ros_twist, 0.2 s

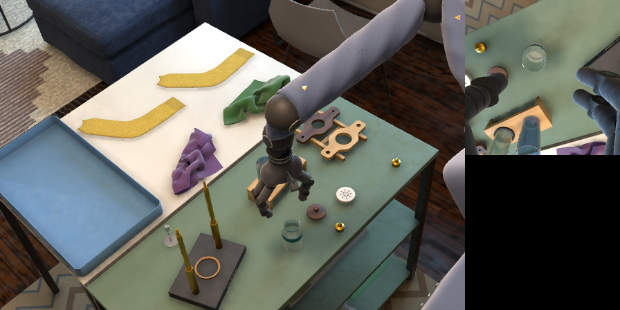R 650 24 217, 0 0 -100, 26 96 0, 82, tips 0 -54 177, 15 51 178, -15 51 178. Camera -234 614 1576, 60 -31 -73, -56 -82 -11

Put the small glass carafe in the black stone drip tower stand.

twist: {linear: {x: 0.006, y: -0.034, z: -0.145}, angular: {x: 0.01, y: 0.01, z: -0.04}}
gripper: {position: 0.084}
thumb: {thumb_x: 0.000, thumb_y: 0.000, thumb_z: 0.000}
index: {index_x: 0.000, index_y: 0.000, index_z: 0.000}
middle: {middle_x: 0.000, middle_y: 0.000, middle_z: 0.000}
